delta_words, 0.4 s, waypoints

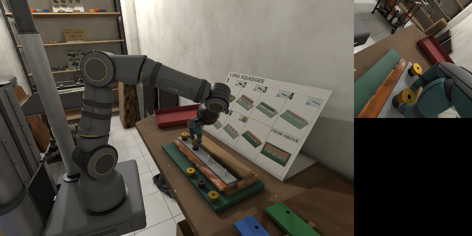R 50 345 572, 0 100 0, -37 0 93, 12, tips 13 22 104, 12 56 105, 5 37 54. Base. Camera 1280, -2 40 91, 100 5 0

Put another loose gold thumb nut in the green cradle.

R left 3 up 11 near 2 close 12t500509498i501491498m500501499 B500500500
